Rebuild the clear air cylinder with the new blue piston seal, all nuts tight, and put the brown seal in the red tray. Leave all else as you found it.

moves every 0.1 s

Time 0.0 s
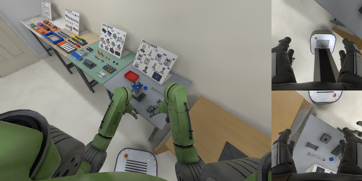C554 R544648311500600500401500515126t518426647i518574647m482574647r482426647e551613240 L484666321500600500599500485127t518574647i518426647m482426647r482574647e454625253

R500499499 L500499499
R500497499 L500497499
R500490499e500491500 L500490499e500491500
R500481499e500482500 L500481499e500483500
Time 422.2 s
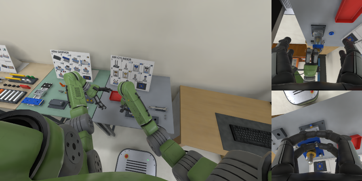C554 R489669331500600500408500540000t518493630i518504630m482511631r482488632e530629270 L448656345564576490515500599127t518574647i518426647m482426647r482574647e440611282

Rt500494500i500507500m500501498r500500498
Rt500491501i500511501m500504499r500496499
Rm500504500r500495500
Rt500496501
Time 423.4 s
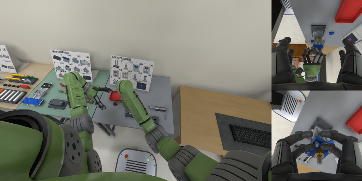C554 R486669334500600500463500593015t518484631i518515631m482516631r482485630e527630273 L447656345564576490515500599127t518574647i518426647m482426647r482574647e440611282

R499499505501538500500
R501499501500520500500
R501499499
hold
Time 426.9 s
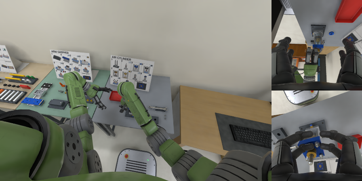C554 R488669331500600500408500540014t518485630i518515630m482515631r482485631e529630270 L447656345564576490515500599127t518574647i518426647m482426647r482574647e440611282

Rm500501500
R499499500500510501500m500499500e499496502
R497498501500529501500m500499500e498496503
R496498503500543500500
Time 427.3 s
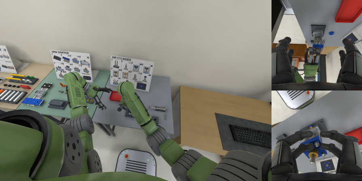C554 R487669332500600500422500563015t518484631i518515631m482516631r482484631e529629270 L447656345564576490515500599127t518574647i518426647m482426647r482574647e440611282

R496499504500548500500
R496499505500549500500
R497500505500549500500
R499500504501538500500
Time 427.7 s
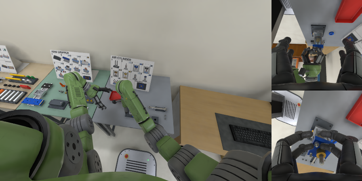C554 R486670335500600500479500598015t518484631i518515631m482515631r482484631e527629273 L447656345564576490515500599127t518574647i518426647m482426647r482574647e440611282

R501499502501519501500
hold
R501499499500500500500
R501500498500500500500
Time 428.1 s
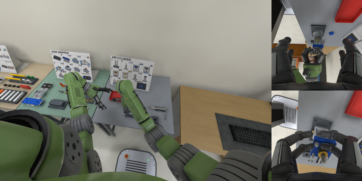C554 R486669335500600500489500599015t518484631i518515631m482515631r482484631e527630274 L447656345564576490515500599127t518574647i518426647m482426647r482574647e440611282

hold
hold
R501499499t500505500i500495500m500495500r500505500
hold
Rt500505500i500495500m500495500r500506500
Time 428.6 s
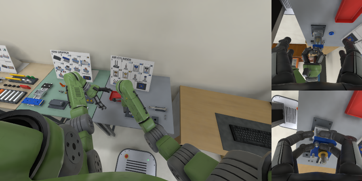C554 R486669335500600500489500599010t518487631i518513631m482513631r482486631e527630273 L447656345564576490515500599127t518574647i518426647m482426647r482574647e440611282

Rt500504500i500495500m500495500r500501500
Rt500503500i500495500m500500499
Rt500503500i500495500m500500499r500500499
Rt500504500i500496500
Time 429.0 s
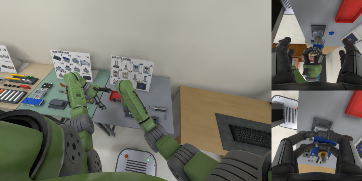C554 R486669335500600500489500599000t518492631i518507631m482511631r482488631e527630274 L447656345564576490515500599127t518574647i518426647m482426647r482574647e440611282

Rt500500499i500499499m500499499r500502499
Rt500502497i500495496m500494497r500507496
Rr500507497
Rt500503498i500494497m500493497r500507497
Rt500503499m500492497r500508497
R501499497500490500500t500504498i500494497m500491496r500509496
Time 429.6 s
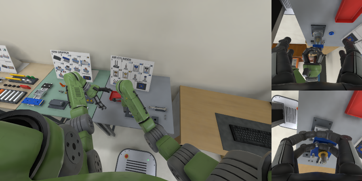C554 R486669335500600500488500599000t518493630i518505630m482512631r482488631e527630273 L447656345564576490515500599127t518574647i518426647m482426647r482574647e440611282

R502499494500471500500i500493496m500490495r500510495
R503499493500457500500t500505497i500492495r500511494
R505500492500452500500m500489494
R506500493500451500500t500506496i500491494m500488493r500512493
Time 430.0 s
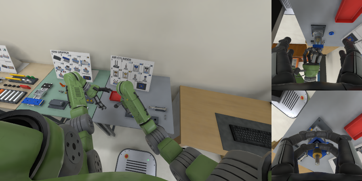C554 R487669333500600500434499575000t518493630i518505630m482512631r482488631e528630271 L447656345564576490515500599127t518574647i518426647m482426647r482574647e440611282

R507500494500451500500i500490494m500487493r500513493
R506500495500462500500t500507496i500490493m500486492r500514492
R504500497500480500500i500489493
Ri500488493m500485491r500515491
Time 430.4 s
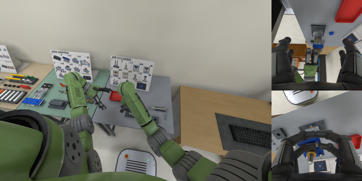C554 R488669331499600500408499540000t518493630i518505630m482512631r482488631e530629270 L447656345564576490515500599127t518574647i518426647m482426647r482574647e440611282

Rt500508495i500487492m500484490r500516490
Ri500487491m500483489
Rt500507496i500489493m500485491r500515491
Rt500501498i500498497m500492495r500508495
Rt500494500i500508500m500501498r500499498
Rt500491501i500511501m500504499r500496499
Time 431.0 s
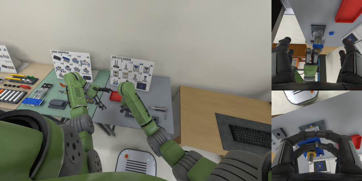C554 R488669331500600500408500540000t518492629i518506629m482512631r482489631e530629270 L447656345564576490515500599127t518574647i518426647m482426647r482574647e440611282

Rm500504500r500495500
Rr500496501
hold
hold
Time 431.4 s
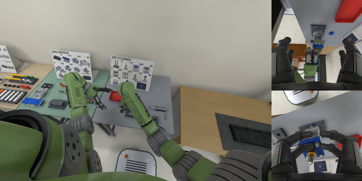C554 R488670331500600500408500540014t518484631i518515630m482516630r482484630e530629270 L447656345564576490515500599127t518574647i518426647m482426647r482574647e440611282

R499499500500511500500
R497499502500529500500
R495499503500543500500
R495499504500548500500
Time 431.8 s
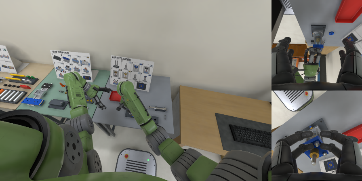C554 R487669332500600500428500569015t518484631i518515631m482516631r482484631e528630271 L447656345564576490515500599127t518574647i518426647m482426647r482574647e440611282

R496499505500548500500
R498499505500548500500
R499499504501538500500
R500499501501520501500
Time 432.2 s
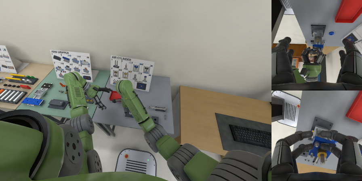C554 R486669335500600500484500599015t518484631i518515631m482516631r482484631e527630273 L447656345564576490515500599127t518574647i518426647m482426647r482574647e440611282

R501499499
hold
hold
Rt500506500i500495500m500495500r500505500
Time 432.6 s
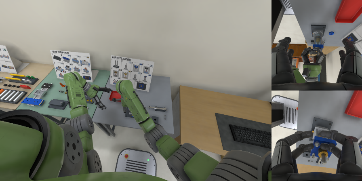C554 R486669335499600500489499599015t518484631i518515631m482516631r482484631e527630273 L447656345564576490515500599127t518574647i518426647m482426647r482574647e440611282

R501500499
Ri500495500m500495500r500505500
Rt500503500i500495500m500495500r500505500
Rt500503500i500495500m500500499r500501500
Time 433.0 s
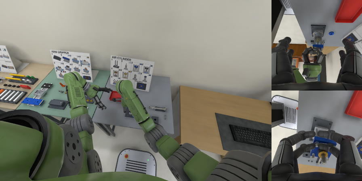C554 R486669335499600501489499599002t518491631i518509631m482512631r482488632e527630273 L447656345564576490515500599127t518574647i518426647m482426647r482574647e440611282

Rt500503500i500495500m500500499r500500499
Rt500504500i500496500m500500499r500500499
Rt500499499i500499499m500499499r500502499
Rt500502497i500495496m500494497r500507497
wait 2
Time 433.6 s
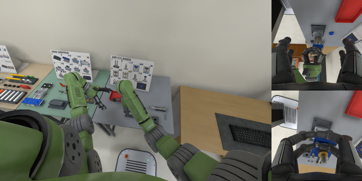C554 R486670335499600500489500599000t518492630i518505630m482512630r482488631e527630273 L447656345564576490515500599127t518574647i518426647m482426647r482574647e440611282

Rt500503499i500495498m500493497r500508497
R502499498500490500500i500494497m500492496r500508496
R503499495500471500500t500504499m500491496r500509496
R504499493500457500500t500504498i500493496m500490495r500510495
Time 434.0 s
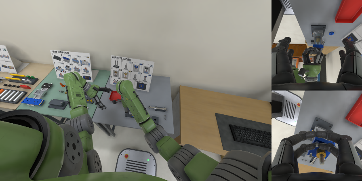C554 R486669334499600500464500593000t518493630i518505630m482512631r482488631e528630273 L448656345564576490515500599127t518574647i518426647m482426647r482574647e440611282

R505499492500452500500t500505497i500492495r500511494
R507500493500451500500m500489494r500512494
R507500494500451500500t500506496i500491494m500488493r500512493
R506500496500462499500i500490494m500487492r500513492
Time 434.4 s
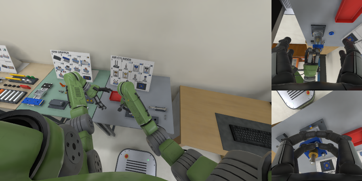C554 R488669332499600500413499549000t518493629i518504629m482512631r482489631e529630270 L448656345564576490515500599127t518574647i518426647m482426647r482574647e440611282

R504500498500481499500t500507496m500486492r500514492
R502500499500495500500i500489493m500485491r500515491
Rt500507495i500488492
R502500499500500500500t500508495m500484490r500516490
Ri500487491m500483489r500517489
Rt500509494i500486491m500482489r500518489
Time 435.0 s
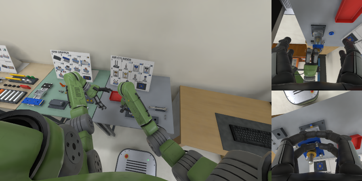C554 R489669331500600500408500540000t518494629i518504629m482512631r482489631e530630270 L448656345564576490515500599127t518574647i518426647m482426647r482574647e440611282

Rt500507495i500488492m500484490r500516490
Rt500501498i500497497m500491495r500508495
Rt500493500i500507500m500500498r500499498
Rt500491502i500511502m500503500r500496500
Rt500493502i500510502m500504500r500495500
hold
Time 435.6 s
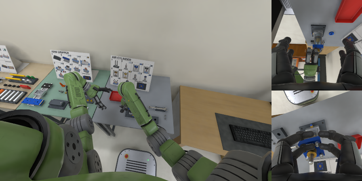C554 R489669331500600500408500540011t518486631i518513630m482514630r482486630e530630270 L448656345564576490515500599127t518574647i518426647m482426647r482574647e440611282

Rt500499500m500502500r500498500
hold
R499499499500511500500m500499500
R496499501500529500500
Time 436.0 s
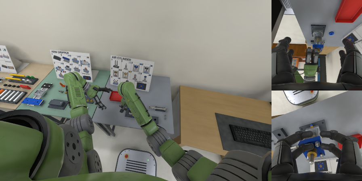C554 R489670331500600500411500545014t518485631i518515631m482516631r482484630e529630270 L447656345564576490515500599127t518574647i518426647m482426647r482574647e440611282

R495499503500543500500
R495499505500548500500
R497499505500548501500
R498498506501548501500
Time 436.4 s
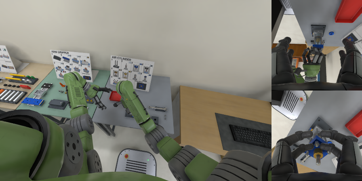C554 R486669334500600500455500590015t518485631i518515631m482515631r482484630e527630272 L447656345564576490515500599127t518574647i518426647m482426647r482574647e440611282

R499499504501538500500
R500498502500520500500
R501499499
hold
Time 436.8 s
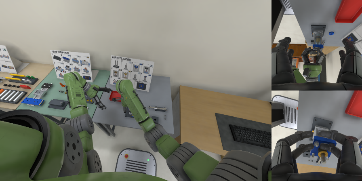C554 R486669335500600500489500599015t518485631i518515631m482515631r482484630e527630274 L447656345564576490515500599127t518574647i518426647m482426647r482574647e440611282

hold
Rt500505500i500495500m500495500r500505500
hold
Ri500495500m500495500r500505500
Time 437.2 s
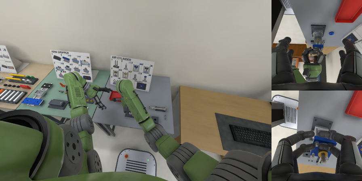C554 R486669335500600500489500599006t518489631i518511631m482512631r482488631e527630274 L447656345564576490515500599127t518574647i518426647m482426647r482574647e440611282

Rt500504500i500495500m500495500r500505500
Ri500495500m500499500r500501500
R500500498t500504500i500495500m500500499r500500499
Rt500504500i500496500r500500499
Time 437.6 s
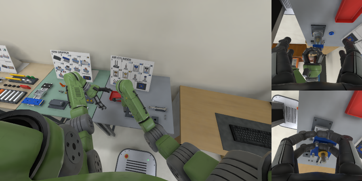C554 R486669335500600500489500599000t518493631i518507631m482512631r482488631e527630274 L447656345564576490515500599127t518574647i518426647m482426647r482574647e440611282

Rt500499500i500499499m500498499r500502499
Rt500502498i500495496m500493497r500507497
Rt500502497
Rt500503497i500494496m500492496r500508496
Rt500503498i500494497m500491496r500509496
R502499497501490500500t500504498i500493496m500490495r500509495
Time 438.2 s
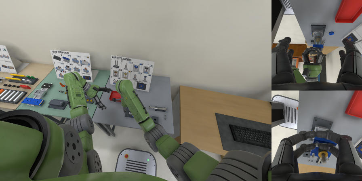C554 R486669335500600500489500599000t518493630i518505629m482512631r482488631e527630274 L447656345564576490515500599127t518574647i518426647m482426647r482574647e440611282

R502499495501471500500i500493496m500489495r500510495
R504500493500457500500t500505498i500492496m500488494r500511494
R505500492500452500500t500505497i500491495m500488493r500512493
R506500493500452500500t500506496m500487492r500513492
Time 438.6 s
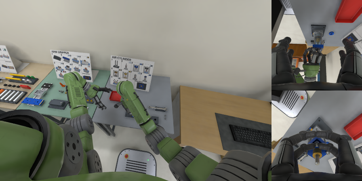C554 R487669333500600501441499580000t518493630i518504630m482512631r482488631e528630272 L448656345564576490515500599127t518574647i518426647m482426647r482574647e440611282

R507500493500452500500i500490494m500486492r500514492
R506500495500462500500t500507495i500489493m500485491
R504500497500480500500m500484491r500515491
Rt500508495i500488492m500483490r500516490
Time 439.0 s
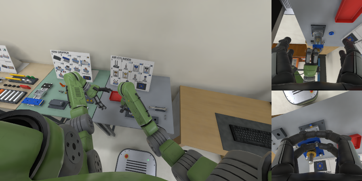C554 R488669331499600501408499540000t518493629i518504629m482512631r482488631e530630269 L447656345564576490515500599127t518574647i518426647m482426647r482574647e440611282

Ri500487492e499494501
Rt500508494i500487491m500482489r500517489
Rt500509494i500486490m500481488r500518488
Ri500485490r500519488
Rt500508495i500488491m500482489r500517489
Rt500501498i500497496m500490494r500509494
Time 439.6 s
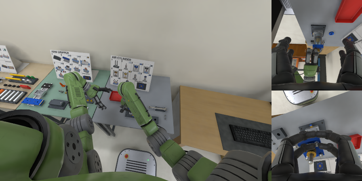C554 R488669331500600500408499540000t518494629i518504629m482512631r482488631e530629270 L448656345564576490515500599127t518574647i518426647m482426647r482574647e440611282

Rt500494500i500508500m500500498r500500498
Rt500491501i500511501m500504499r500496499
Rr500495500
R501499498500500500500i500506502m500504500
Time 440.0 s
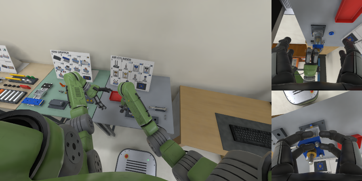C554 R489669331500600500408500540011t518486630i518513630m482514630r482486630e530630269 L447656345564576490515500599127t518574647i518426647m482426647r482574647e440611282

Rr500498501
Rm500501500
R499499500500510500500
R497499502500529500500m500499500r500501500
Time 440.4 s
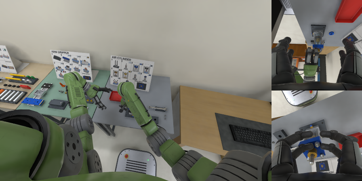C554 R488669331500600500410500545015t518484630i518515631m482516630r482484631e529629270 L447656345564576490515500599127t518574647i518426647m482426647r482574647e440611282

R495499504500543500500
R495498505500548500500
R497499505500549500500
R498499505501549501500
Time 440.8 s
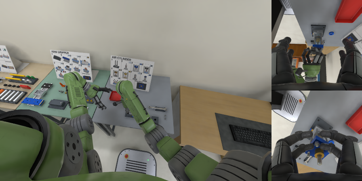C554 R486669334500600500464500593015t518484630i518515631m482515630r482485631e527630272 L447656345564576490515500599127t518574647i518426647m482426647r482574647e440611282

R499499504501538501500
R500499501500519500500
hold
R501499499
hold
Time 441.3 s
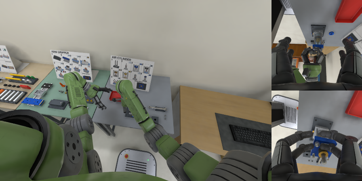C554 R486669335500600500489500599015t518484630i518515631m482515630r482485631e527630274 L447656345564576490515500599127t518574647i518426647m482426647r482574647e440611282

hold
Rt500503500i500497500m500498500r500503500
Rt500505500i500495500m500496500r500505500
Ri500495500m500496501r500505500
Rt500504501i500495500m500495501r500505500
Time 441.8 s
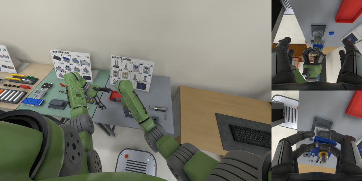C554 R486669335500600500488500599006t518489630i518511631m482512631r482488631e527630274 L447656345564576490515500599127t518574647i518426647m482426647r482574647e440611282

Rt500503500i500495500m500495500r500501500
Rt500503500i500495500m500500499r500500499
Rt500504500i500495500m500500499
Rt500504500
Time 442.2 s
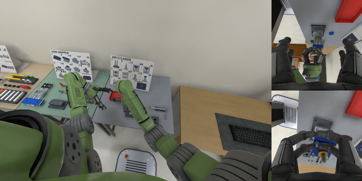C554 R486669335500600500488500599000t518492631i518506631m482512631r482488631e527630274 L447656345564576490515500599127t518574647i518426647m482426647r482574647e440611282

Rt500499499i500499499m500499499r500501499
Rt500502497i500494496m500494497r500506497
hold
Rt500504498i500493496m500492497r500507497
R501499498500497500500t500504498m500492496r500508496
R502499496500481500500i500493496m500491496r500509496
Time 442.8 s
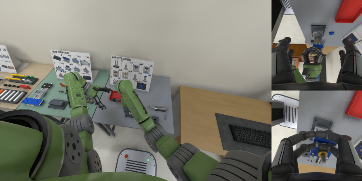C554 R486669335500600500484500599000t518493630i518504630m482512631r482488631e527630274 L447656345564576490515500599127t518574647i518426647m482426647r482574647e440611282

R503500493500463500500t500505497i500492495m500490495r500510495
R504500492500454500500i500491495m500489494r500511494
R505500493500452500500t500506497i500491494
R506500493500451500500t500506496i500490493m500488493r500512493
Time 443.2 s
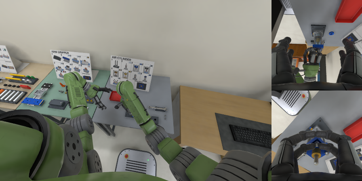C554 R487669332500600500428500569000t518493630i518504630m482512631r482488631e528630271 L448656345564576490515500599127t518574647i518426647m482426647r482574647e440611282

R507500494500454500500t500507496i500489493m500487493r500513493
R505500496500471500500m500486492r500514492
R503500498500489500500t500508495i500488492m500485491
R501500498i500487491m500484491r500515491
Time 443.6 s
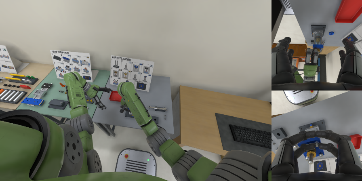C554 R488669331500600501408500540000t518493630i518504630m482512631r482488631e530630270 L447656345564576490515500599127t518574647i518426647m482426647r482574647e440611282

Rt500509494m500484490r500516490
hold
Rt500505496i500492494m500488493r500512493
Rt500497499i500503498m500497497r500503497
Rt500492501i500510501m500503500r500497500
Ri500511502m500504500r500496500
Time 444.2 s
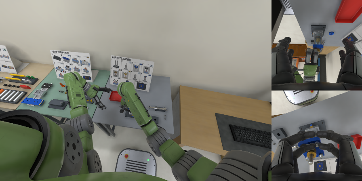C554 R488669331500600500408500540005t518488630i518509630m482513630r482488630e529630269 L447656345564576490515500599127t518574647i518426647m482426647r482574647e440611282

Ri500509502r500495501
Rr500497500
Rt500499500r500499500
R501499500500503500500
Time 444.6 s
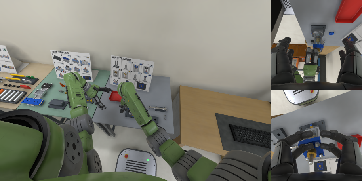C554 R488669331500600500409500540015t518485631i518516631m482516631r482484631e529630270 L447656345564576490515500599127t518574647i518426647m482426647r482574647e440611282

R499499501500519500500
R496499502500537500500
R495499504500547500500
R496499505500549501500
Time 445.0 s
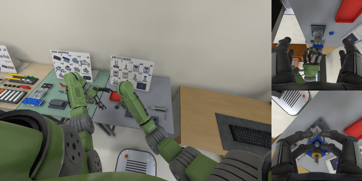C554 R487669333500600500441500581015t518485631i518516631m482516631r482484631e528630271 L447656345564576490515500599127t518574647i518426647m482426647r482574647e440611282

R497499505500548501500
R499500505500545500500
R500499503500529500500
R501499500501512500500
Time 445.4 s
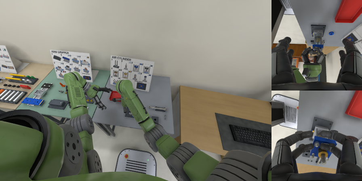C554 R486669335500600500489500599015t518485631i518516631m482516631r482484631e527630274 L447656345564576490515500599127t518574647i518426647m482426647r482574647e440611281

hold
hold
Rt500503500i500497500m500497500r500503500
Rt500505500i500494500m500495500r500505500
